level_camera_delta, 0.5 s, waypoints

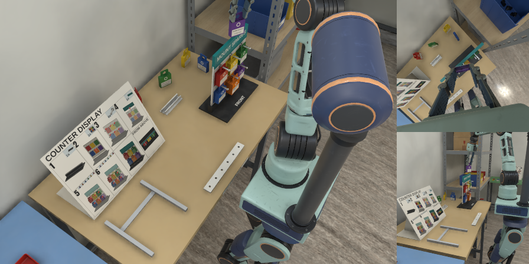R 151 762 1145, -10 98 19, 88 0 47, 39. Base. Camera 2018, 0 79 62, 100 0 0

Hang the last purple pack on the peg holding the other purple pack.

R587580494500479501492 B500499500
